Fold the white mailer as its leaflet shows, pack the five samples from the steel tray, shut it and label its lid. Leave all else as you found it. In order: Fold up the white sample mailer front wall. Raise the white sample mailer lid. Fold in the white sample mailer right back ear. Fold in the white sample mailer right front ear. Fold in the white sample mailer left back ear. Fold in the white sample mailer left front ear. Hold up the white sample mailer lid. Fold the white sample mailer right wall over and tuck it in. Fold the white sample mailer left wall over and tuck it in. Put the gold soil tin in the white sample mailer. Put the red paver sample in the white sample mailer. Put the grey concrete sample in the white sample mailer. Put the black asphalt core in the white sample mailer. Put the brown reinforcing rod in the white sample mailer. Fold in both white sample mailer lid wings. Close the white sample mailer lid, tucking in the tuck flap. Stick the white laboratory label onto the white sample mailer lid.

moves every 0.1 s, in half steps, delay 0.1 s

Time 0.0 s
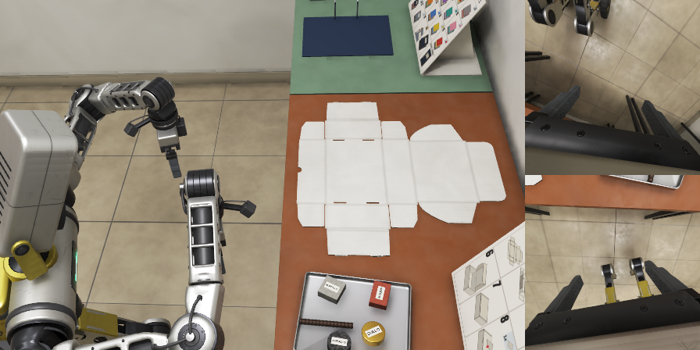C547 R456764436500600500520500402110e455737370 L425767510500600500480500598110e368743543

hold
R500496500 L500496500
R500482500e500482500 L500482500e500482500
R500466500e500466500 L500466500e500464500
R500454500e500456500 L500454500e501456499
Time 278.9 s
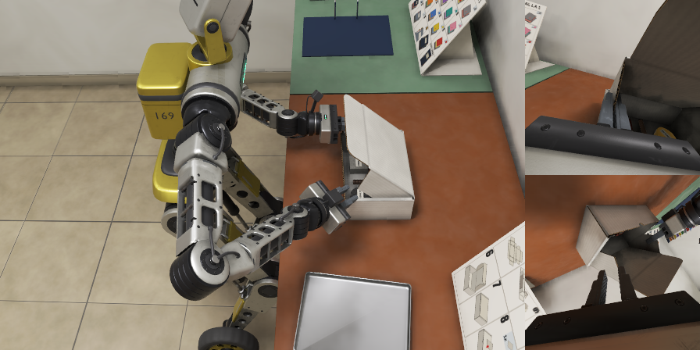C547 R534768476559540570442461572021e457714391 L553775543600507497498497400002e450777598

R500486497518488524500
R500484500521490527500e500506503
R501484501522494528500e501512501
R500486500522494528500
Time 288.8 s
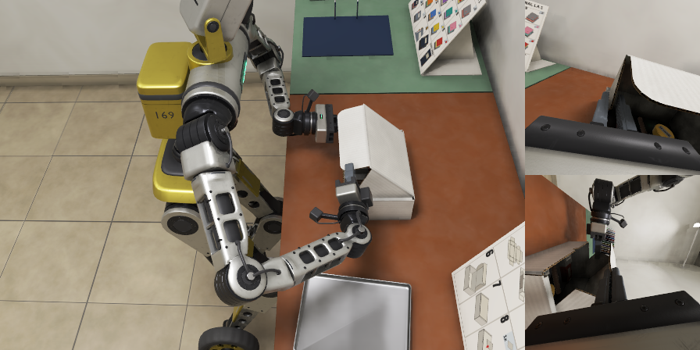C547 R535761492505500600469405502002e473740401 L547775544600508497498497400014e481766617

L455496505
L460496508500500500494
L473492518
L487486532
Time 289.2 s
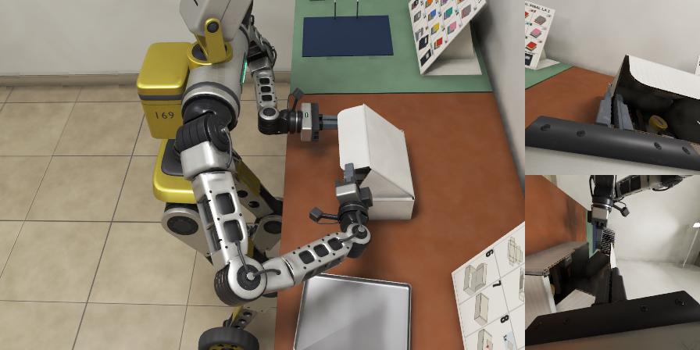C547 R535761492505500600469405502002e473740401 L539774546600508497498497400006e477765619

L497486528
hold
L500500503
hold
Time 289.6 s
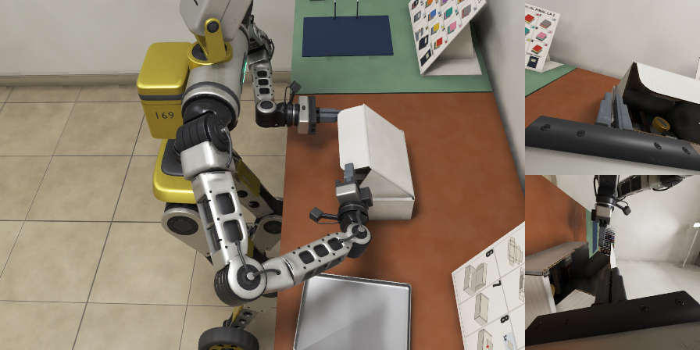C547 R535761492505500600469405502002e473740401 L539773550600508497498497400006e476763623

L500500500
hold
R500502500500500494500
R503508500499500482500 L503494500
R503514500499500470500 L506490500
R506516500497500466500 L507488501501500499500
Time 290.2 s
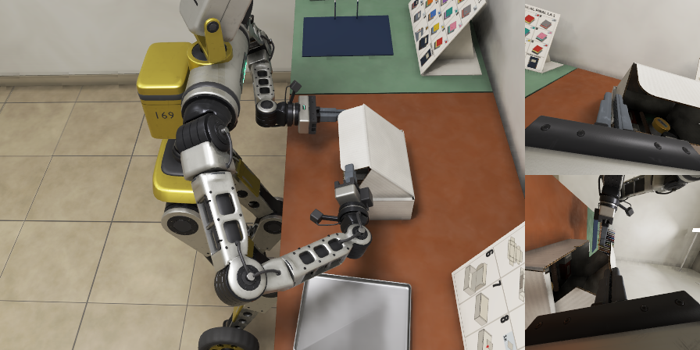C547 R535762492505500600458409502002e472742402 L539772550600508497498497400006e476763623

R506514500497500466500 L506488500
R506514500497500463500 L506490500
R506514500497500463500 L507490501500500500494
R506514500497500463500 L507488501
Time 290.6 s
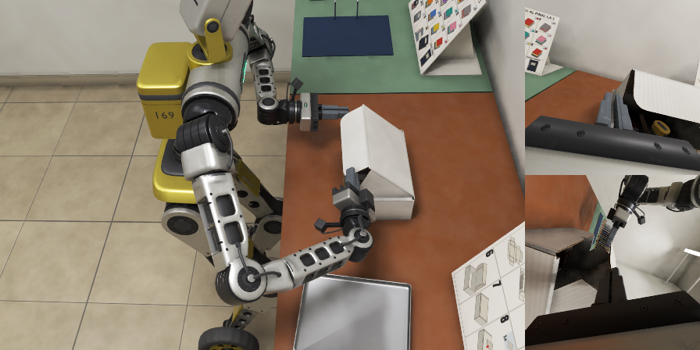C547 R536765492505500600436423503002e472745404 L541769550600508497498497400000e477762623

R506514500497500463500 L508488500
R506516500499500462500 L507488499
R503520500499500462500 L506488500
R501520501497500463500 L506488500e513496501
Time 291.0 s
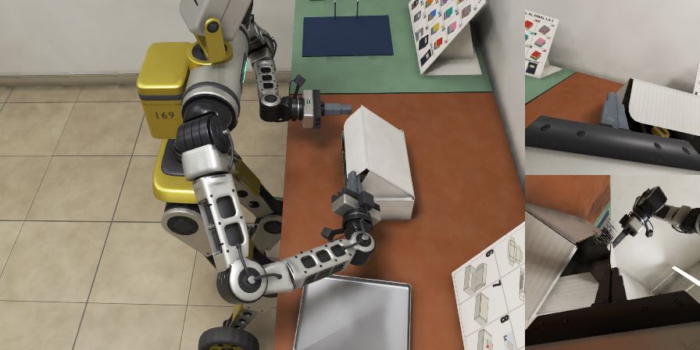C547 R538769491505499600418443504002e472749406 L542767550600508497498497400000e478762623

R501518501497500466500 L507488501
R499520501497500469500 L507488501
R497518500497500475500 L506488500
R499510501497500486500
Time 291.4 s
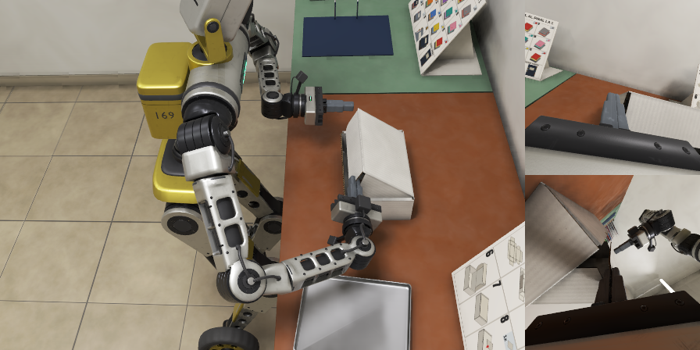C547 R537773491505499600408462505002e471752408 L544764550600508497498497400000e480761623

hold
R500500500
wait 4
R501500501
hold
hold
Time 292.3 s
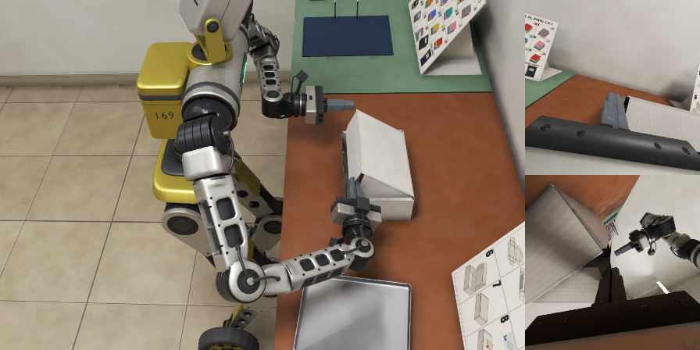C547 R538773491505499600407464505002e472753409 L544764550600507497498497400000e480761623

hold
R499502501499498496500
R497506500497498492500
R497512500497500489500
R497514500497500489500
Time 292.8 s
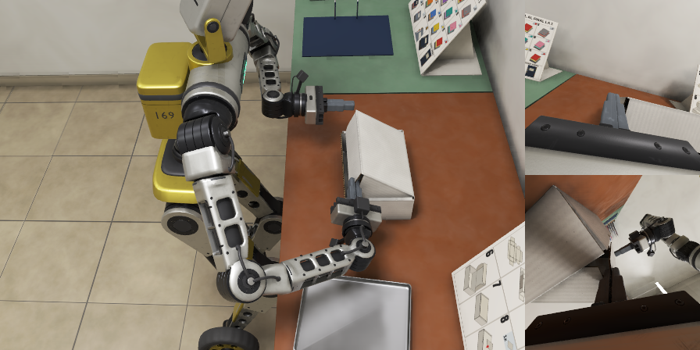C547 R537774491505499600406467505002e471753409 L544764550600507497498497400000e480761623

R497512500497498489500
R497510500497498489500
R497510500497500489500
R497512500497500492500
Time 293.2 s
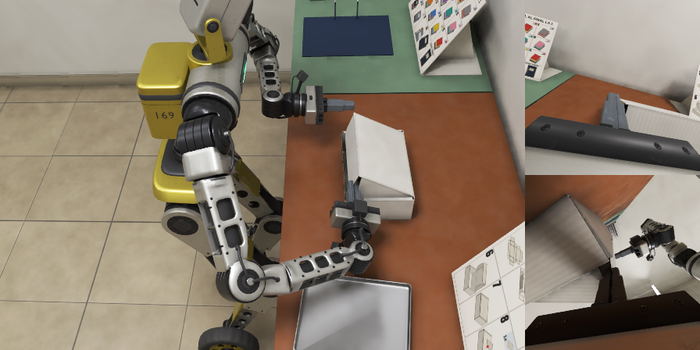C547 R537777492505499600404474505002e471755410 L544764550600507497498497400000e480761623

R497512500497500492500
R497512500497500489500
R497512500499500490500
R497512500497498492500
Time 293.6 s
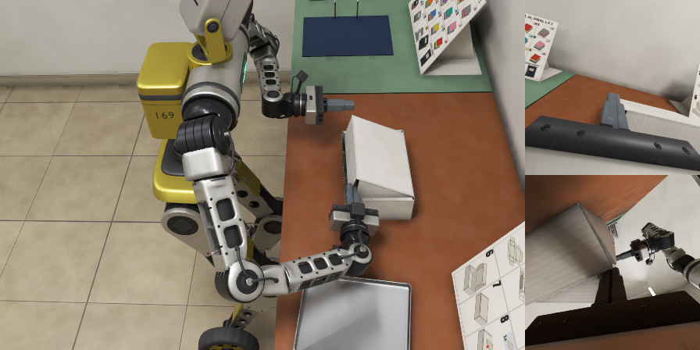C547 R536779492505499600402479505002e470756411 L544764550600507497498497400000e480761623

hold
hold
hold
L502498479
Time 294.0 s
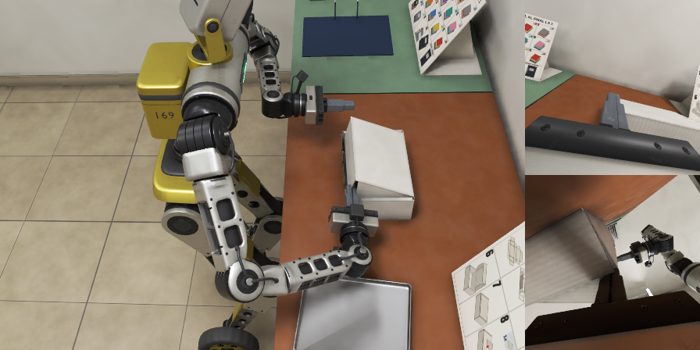C547 R536780492505499600402481504002e470756411 L544764550600507498498497400000e480761623

L504498456
L505500445
L505502445
L503502446
